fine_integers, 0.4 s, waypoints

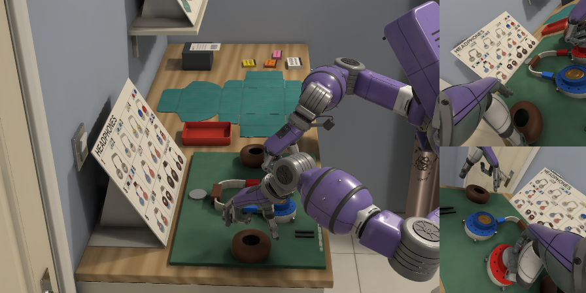R 517 -59 57, 0 0 -100, 91 42 0, 5, tips 17 33 106, 18 61 107, 6 43 74, -10 40 66. L 584 216 81, 3 -1 -100, -89 45 -3, 96, tips 15 12 123, 23 -104 125, 7 -106 125, -10 -41 66. Base. Camera 537 1467 988, 8 -87 -48, -100 -8 -3
51740,-5907,5677,-16846,-26445,-12,451,1733,3268,10587,1819,6107,10670,629,4331,7399,-987,4013,6593,58370,21569,8050,-16327,26625,-376,9600,1533,1227,12297,2315,-10414,12484,661,-10609,12538,-990,-4056,6581,0,0,0

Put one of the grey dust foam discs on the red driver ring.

51835,-5912,5687,-16860,-26467,-82,860,1823,3065,10700,1708,6425,10977,626,4337,7399,-984,4013,6605,58393,21568,8043,-16329,26627,-373,9600,1521,1279,12358,2322,-10620,12467,666,-10627,12536,-995,-4093,6566,2,8,0
